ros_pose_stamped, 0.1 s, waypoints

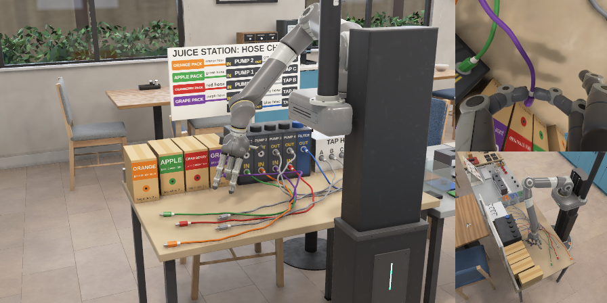R 509 242 876, 13 12 -98, -82 57 -4, 6, tips 0 -16 157, 30 94 176, 0 13 160, -30 103 174. Base. Camera -1181 764 1508, 92 -28 -29, -30 -96 -2
pose: {position: {x: 0.5091, y: 0.2418, z: 0.8762}, orientation: {x: -0.464, y: 0.881, z: 0.023, w: 0.088}}
gripper: {position: 0.0062}
thumb: {thumb_x: 0.0000, thumb_y: -0.0163, thumb_z: 0.1570}
index: {index_x: 0.0303, index_y: 0.0944, index_z: 0.1763}
middle: {middle_x: 0.0000, middle_y: 0.0132, middle_z: 0.1597}
ring: {ring_x: -0.0303, ring_y: 0.1027, ring_z: 0.1736}
base: {forward: 0.0000, left: 0.0000, turn_left: 0.000}

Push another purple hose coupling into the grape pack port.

pose: {position: {x: 0.5108, y: 0.2433, z: 0.8778}, orientation: {x: -0.328, y: 0.939, z: 0.000, w: 0.102}}
gripper: {position: 0.0000}
thumb: {thumb_x: 0.0000, thumb_y: 0.0002, thumb_z: 0.1471}
index: {index_x: 0.0303, index_y: 0.0949, index_z: 0.1767}
middle: {middle_x: 0.0000, middle_y: -0.0129, middle_z: 0.1426}
ring: {ring_x: -0.0303, ring_y: 0.1077, ring_z: 0.1702}
base: {forward: 0.0001, left: 0.0000, turn_left: 0.000}
